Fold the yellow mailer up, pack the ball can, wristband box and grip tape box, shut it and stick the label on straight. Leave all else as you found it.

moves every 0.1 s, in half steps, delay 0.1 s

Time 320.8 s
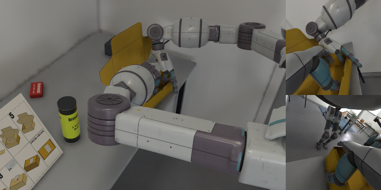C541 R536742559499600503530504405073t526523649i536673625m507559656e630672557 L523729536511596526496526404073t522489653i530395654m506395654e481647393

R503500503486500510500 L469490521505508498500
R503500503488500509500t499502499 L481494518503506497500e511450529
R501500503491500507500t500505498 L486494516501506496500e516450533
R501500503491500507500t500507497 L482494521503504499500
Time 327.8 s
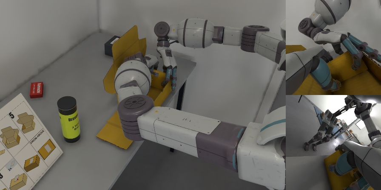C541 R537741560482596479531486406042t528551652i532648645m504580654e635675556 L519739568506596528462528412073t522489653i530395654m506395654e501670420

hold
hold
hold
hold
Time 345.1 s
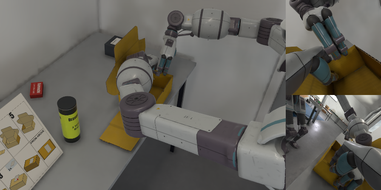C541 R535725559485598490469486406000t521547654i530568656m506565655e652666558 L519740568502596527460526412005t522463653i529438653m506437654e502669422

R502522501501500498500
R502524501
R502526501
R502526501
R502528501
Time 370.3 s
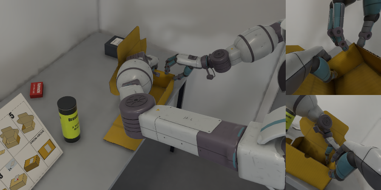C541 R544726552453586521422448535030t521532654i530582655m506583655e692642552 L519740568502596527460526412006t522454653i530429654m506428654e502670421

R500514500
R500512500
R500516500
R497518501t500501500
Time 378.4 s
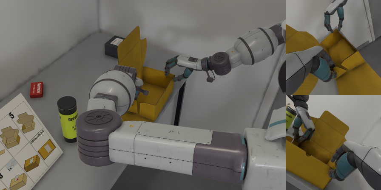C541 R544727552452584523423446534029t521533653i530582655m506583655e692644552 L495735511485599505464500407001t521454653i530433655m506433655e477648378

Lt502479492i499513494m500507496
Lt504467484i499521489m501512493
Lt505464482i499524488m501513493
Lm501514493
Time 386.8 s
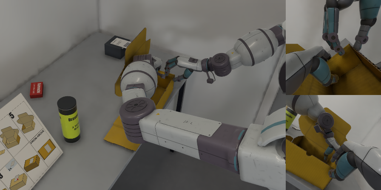C541 R544727552450583524423445533029t521533653i530582655m505583655e692645552 L522741567497596527462524411031t521468653i530416655m505416655e503673420

hold
L497506503
hold
Rm501482495 Lt500495500i500504500m500504500
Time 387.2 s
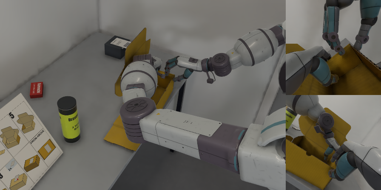C541 R544727552450583524423445533029t521533653i530582655m506583655e692645552 L522741567497596527462524411031t521468653i530416655m505416655e503674420

Lt500493500i500506500m500505500
L497504503i500506500m500505500
Lt500495500i500506500m500505500
Lt500496500i500506500m500505500
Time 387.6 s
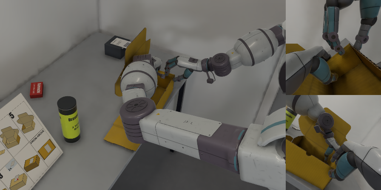C541 R544727552450583524423445533029t521533653i530582655m506583655e692645552 L522741567497596527462524411019t522461653i530422655m505421655e503674420

Lt500496500i500506500m500505500
Lt500495500i500507500m500505500
Lt499500500i500507500m500505500
Rt500505499 L499506504t500501500i500507500m500505500
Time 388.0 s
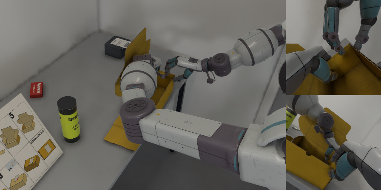C541 R544727552450583524423445533029t521533653i530582655m506583655e692645552 L521741567497596527462524411009t522458654i530429655m505427655e503674420

Li500502499m500503500
Lt501485496i500510496m501503498
Lt503471490i499517492m501507496
Lt504463484i499524489m501510494
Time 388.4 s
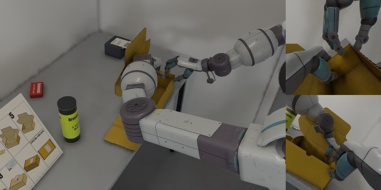C541 R544727552450583524423445533029t521533653i530582655m506583655e692645552 L522741567497596527462524411006t521457653i530432655m506430655e503674420

Rm501482495
Lt505467486i500525489m501511495
Li503525489
hold
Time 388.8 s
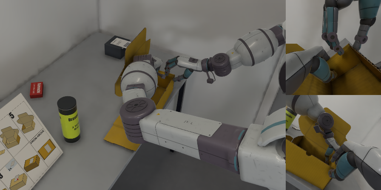C541 R544727552450583524423445533029t521533653i530582655m506583655e692645552 L522741567497596527462524411003t520455653i528432655m506430654e503674420

Lt502483494i500513495m500506497
Lt499500500i498501500m499500500
Lt499500500i498499500m499499500
Rm500482494 Lt499500500
Lt499500499i499499499m500499499
Lm500499499
Lt499504499i499495499m500495499
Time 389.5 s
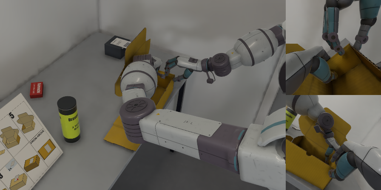C541 R544727552450584524423445533029t521533653i530582655m505583654e692645552 L522741567497596527462524411009t520458653i527429655m506428654e503674420

Lt500508500i501489499m500491500
Lt501510500i502487499m500490500
Lt502506501i503493500m500495501
Rm502482495 Lt501501501
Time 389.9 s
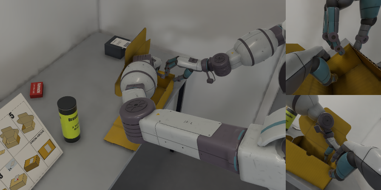C541 R544727552451584524423445533029t521533653i530582655m505583654e692645552 L521741567497596527462524411027t520466653i528418654m506419654e503674420

Rt501505499
hold
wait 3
R500530500
R500520500m500481495
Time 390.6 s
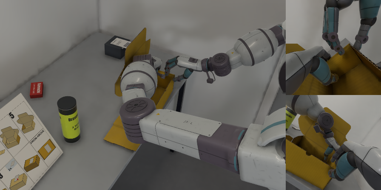C541 R544727552451584524423445533029t522533653i530582655m507583654e692645552 L522741567497596527462524411027t521466654i529418654m506418655e503674420

R500514500
R500512500
R502510501t499506498
R502508501m500484494
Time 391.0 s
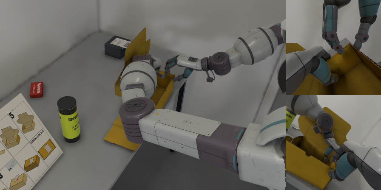C541 R544727552451584523422446533029t522532653i530582655m506581655e692644552 L521742567497596527462524411027t521466654i529418654m506418655e503674420

R502508501
R500508500m500489495
R500506500t500505499m500492497
Rm500494498
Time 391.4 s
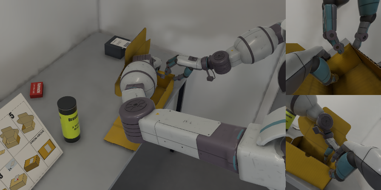C541 R544726552452585522422447534025t521534653i530582655m506575653e692643552 L521742567497596527462524411027t521466654i529418654m506418655e503673420

R500504500m500497499
Rm500499499
Rt501504500m500500499
Rm500502500
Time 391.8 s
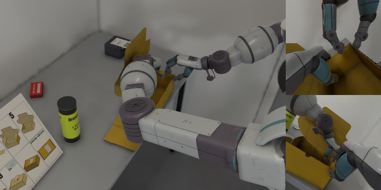C541 R544726552453585521422448534024t521534652i530582655m506574652e692643552 L521742567497596527462524411027t521466654i529418654m506418655e503673420

R500502500m500503501
Rt501502500m500504502
Rm500504502
Rt500498501m500505502
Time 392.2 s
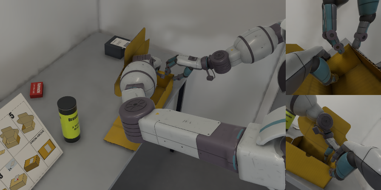C541 R544726552453586521422448534023t522537653i530582655m506578653e692643552 L521742567497596527462524411027t521466654i529418654m506418655e503673420

Rt500497501
Lt500494500i501502501m500504500
Rt500498500m500501500 L498500499t500493500i501504501m500505500
Lt500498499i500505500m500505500
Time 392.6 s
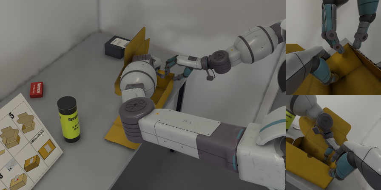C541 R544726552453586521422448535027t521534654i530582655m506582655e692643552 L521742567497596527462524411024t521463654i530419655m506420655e503673420

Li500507499m500500499
Li500507499
Lt501499500i500501500m500501500
Lt501491498i500503498m500504499
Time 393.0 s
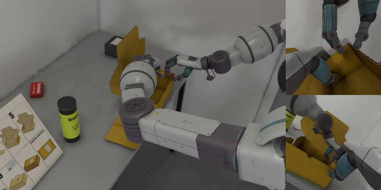C541 R544726552453586521422448535029t521533653i530582655m506583655e692643552 L521742567497596527462524411021t521464653i530425655m506421654e503673420

Lt502483496i500507497m500507498
Lt502480494i499511496m500507497
Lt501486496
Li500509497m500504499
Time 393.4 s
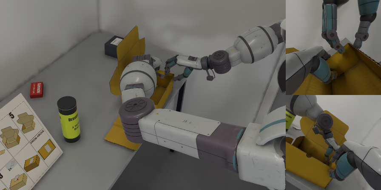C541 R544726552453586521422448535029t521533653i530582655m506583655e692643552 L521742567497596527462524411005t522453651i529428653m506427653e503673420

Lt501491497
Lm501504499
Lt501490497m501505499
hold
L503498497
L504496495t500489496i499509497
hold
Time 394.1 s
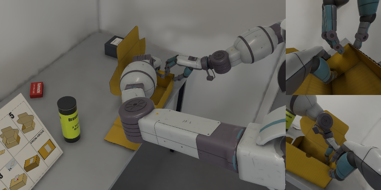C541 R544726552453586521422448535029t521533653i530582655m506583655e692643552 L521742567496596527462524411005t522454651i530429653m506428654e502673419

hold
hold
R501500504500496500500 L496500499500496500500
R501500504500492500500 L492500497500492500500e495502492
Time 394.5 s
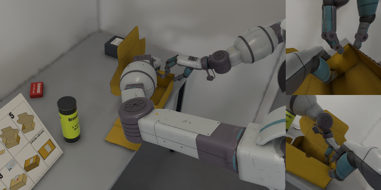C541 R544726552453586521422448534030t521533653i530582655m506583655e692643552 L521741567497596527462524411005t521454651i530429653m506428654e502673419

R498498506500490500500 L491500497500490500500
R496500505500490500500 L491502495501490498500e498512489
R495498507500490500500 L489498496502490501500m500505498
R495502507500490500500 L489502496500490500500
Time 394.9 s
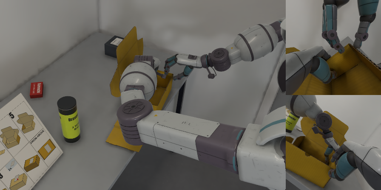C541 R544726553451586518419448529029t521533653i530582655m506583655e693641552 L519741566495596527469524408005t521454651i530429653m506428654e501674418

R495500507500490500500 L492500497500490500500
R496500505498490499500 L494500498500490500500
L496500499
R500500500500498500500
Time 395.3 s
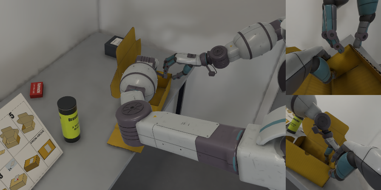C541 R543726554451586514417449523029t521533653i530582655m506583655e693640552 L518741565493596526475524406005t521454651i530430653m506428654e500674416

hold
hold
R503500497 L501500498500496500500
R506500494 L501500496500494500500i500508498m500506497
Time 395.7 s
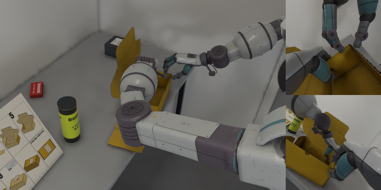C541 R543726554450586514417448523029t521533653i530582655m506583655e693640552 L517741565493596526475524406005t521454651i530430653m506428654e500674416

R507500492 L505500493500494500500
R507498492 L505500493500494500500
R507498492 L505502493500492500500
R506498494 L506502496
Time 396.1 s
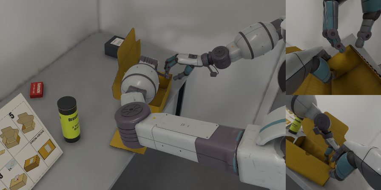C541 R545726553450586514417448523029t521533653i530582655m506583655e693638552 L518742564491596526480524405005t521455651i530431653m506428654e500674415

R506500496 L505502498502496501500
hold
hold
hold
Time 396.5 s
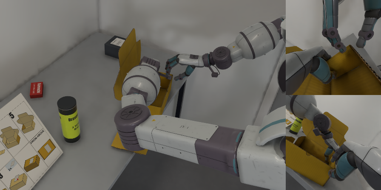C541 R546726552450586514417448523029t521533653i530582655m506583655e693637552 L518742563490596526482524405005t520455651i530431653m506427654e500676414

Lt502487497m500507497
R498500499
R492498497500502500500
R488496498498504499500
R485498499
R485502501500502500500
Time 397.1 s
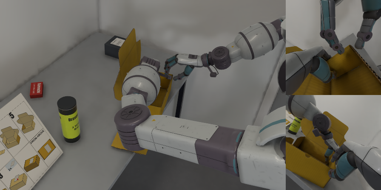C541 R544725552451586514418449524029t521533653i530582655m506583655e693639552 L518742563490596526482524405005t520454652i530431654m506427654e499676414

R489502500
hold
hold
hold
R499504502
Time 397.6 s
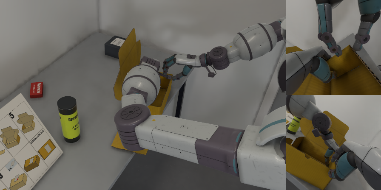C541 R542725552451586515418449525030t521532653i530582655m506583655e692642552 L518742563490596526482524405005t520454652i530431654m506427654e499676414

R499510502 Lt503487496m501508496
R500514500
R500516500t500502500
R500516500
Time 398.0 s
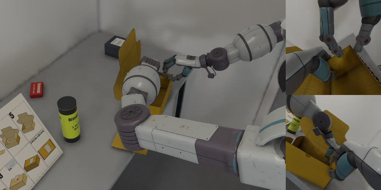C541 R542727552451586515418448525030t521532653i530582655m506583654e692643552 L518742563490596526482524405005t520454652i530431654m506427654e500676414

R499518502t500502499
hold
R499518502
Rm500498501
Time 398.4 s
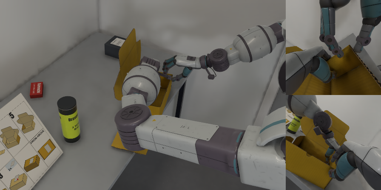C541 R542727552450585516418447524029t521534653i530582655m506584654e692644552 L518742563490596526482524405005t520454652i530430654m506427654e500676414

R499518502t501500500
Rm501497501
R499520502
hold
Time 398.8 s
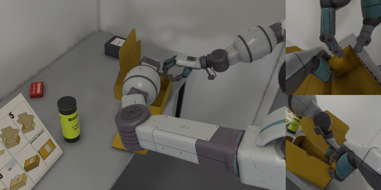C541 R542727552450585516419447524029t522534653i530582655m506584654e692644552 L518742563490596526482524405005t520454652i530430654m506427654e500676414

Rt500500501m500497502
Rm500496502
hold
hold
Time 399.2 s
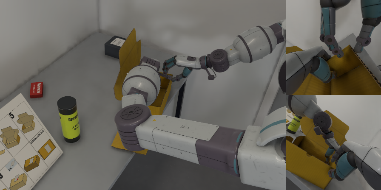C541 R542727552449585516419447524029t522533654i530582655m506584654e692644552 L518742563490596526482524405005t520454652i530430654m506427654e500676414

hold
Rm500496501 L502502501t503490497i500505498m500507497
L503502499t501497499i500502499m500502499
Rt500500499 Lt500501500i500499500m500499500
hold
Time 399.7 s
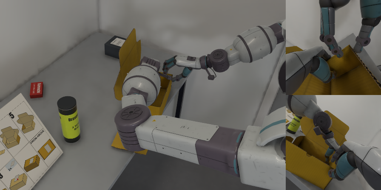C541 R542727552449585516419447524029t522533654i530582655m506583655e692644552 L519742563490596526482524405007t520455652i530429654m506426654e500676414

L500500500498500499500t500501500
Lt500501500i500499500m500500499
Lt501503500i500498500m500498500
Lt501509501i500492500m500493500
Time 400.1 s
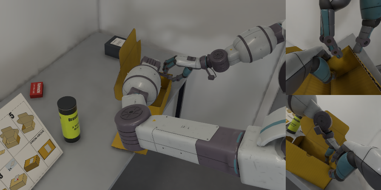C541 R542727551449585516419447524030t522533653i530582655m506583655e692644552 L519742563490596526482524405010t520456652i530428654m506424654e500676414

Lt501510501i500490500m500490500
Rm500496500 Lm500494500
L496504505m500498500
L495506507m500501500
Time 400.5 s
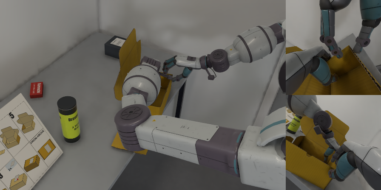C541 R542727551449585516419447524030t522533653i530582655m506583655e692644552 L519741563490596526482524405029t521466653i530418654m506416654e499676414

hold
hold
hold
R499524502t500501501
R501530503
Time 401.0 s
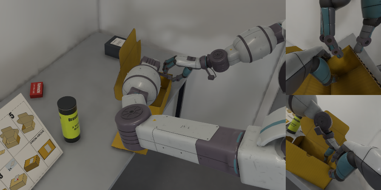C541 R542727551449585516419447524030t522533653i530582655m506583655e692644552 L519742563490596526482524405029t521467653i530417654m506417654e500676414

R501536503
R501540503
R501542503
R501544504m501493501
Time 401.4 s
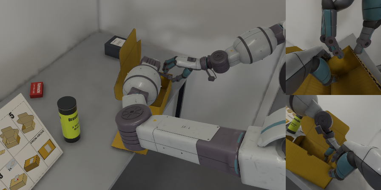C541 R542728551448584517419446523030t522533654i530582655m505585654e692645552 L519741563490596526482524405029t521467653i530417654m506417654e500676414

R499546504
R499546504m501491501
R499548504t500500499
Rm501490501
